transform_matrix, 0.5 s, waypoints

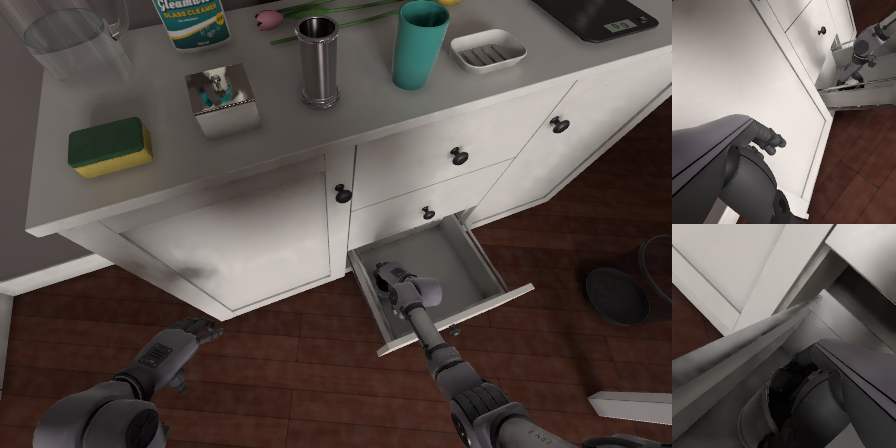R 439 -276 163, 0 0 -100, 98 22 0, 62, tips 15 6 125, 24 82 126, 5 84 125, -13 77 122, -34 77 110. L 355 222 488, 0 0 -100, -76 65 0, 96, tips 15 12 123, 26 -105 124, 5 -106 125, -16 -106 122, -40 -102 103. Base. Head -20 62. Camera 220 -22 1144, 44 -16 -88, -34 -94 0
right matrix: -0.221 0.975 0.003 0.439 0.975 0.221 0.000 -0.276 -0.001 0.003 -1.000 0.163; gripper: 0.062; thumb: 0.015 0.006 0.125; index: 0.024 0.082 0.126; middle: 0.005 0.084 0.125; ring: -0.013 0.077 0.122; little: -0.034 0.077 0.110
left matrix: -0.646 -0.764 0.002 0.355 -0.764 0.646 -0.001 0.222 -0.001 -0.002 -1.000 0.488; gripper: 0.096; thumb: 0.015 0.012 0.123; index: 0.026 -0.105 0.124; middle: 0.005 -0.106 0.125; ring: -0.016 -0.106 0.122; little: -0.040 -0.102 0.103
base: 0.000 0.000 0.000
head: -0.348 1.083

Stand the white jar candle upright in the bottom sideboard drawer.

right matrix: -0.221 0.975 0.001 0.440 0.975 0.221 0.000 -0.277 -0.001 0.001 -1.000 0.163; gripper: 0.064; thumb: 0.015 0.004 0.125; index: 0.024 0.083 0.126; middle: 0.005 0.084 0.126; ring: -0.013 0.078 0.122; little: -0.034 0.078 0.110
left matrix: -0.646 -0.764 0.002 0.355 -0.764 0.646 -0.001 0.222 -0.001 -0.002 -1.000 0.487
head: -0.350 1.082
